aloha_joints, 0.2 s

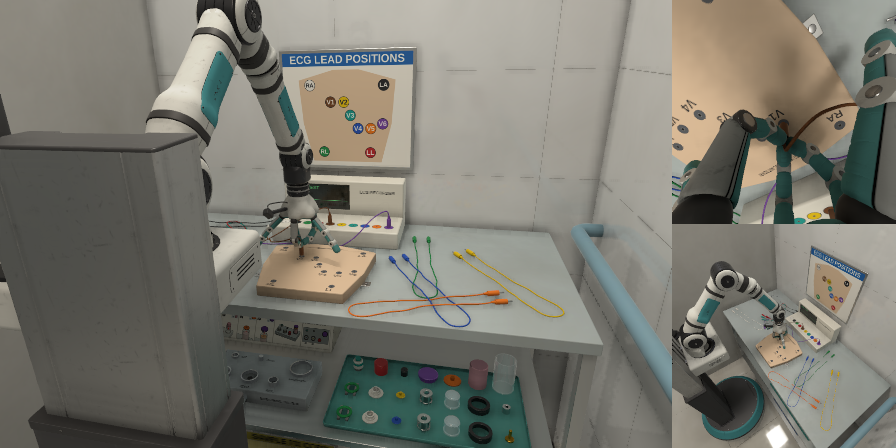R joints 7 36 111 0 33 -7, 552 -57 63, 0 0 -100, 100 -1 0, 2, tips 0 -9 133, 111 -36 130, 5 7 133, -5 7 133, -110 -36 131. Torso joints 753. Base. Camera -581 -437 570, 91 22 -35, 23 -97 -3
[0.117, 0.631, 1.931, 0.005, 0.580, -0.115, 0.01, 0.000, -0.009, 0.133, 0.111, -0.036, 0.130, 0.005, 0.007, 0.133, -0.005, 0.007, 0.133, -0.110, -0.036, 0.131, 0.753, 0.000, 0.000, 0.000]

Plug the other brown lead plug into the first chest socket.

[0.118, 0.643, 1.926, 0.005, 0.573, -0.115, 0.00, 0.000, -0.004, 0.130, 0.107, -0.035, 0.134, 0.003, 0.004, 0.130, -0.002, 0.004, 0.130, -0.106, -0.034, 0.135, 0.753, 0.000, 0.000, 0.000]
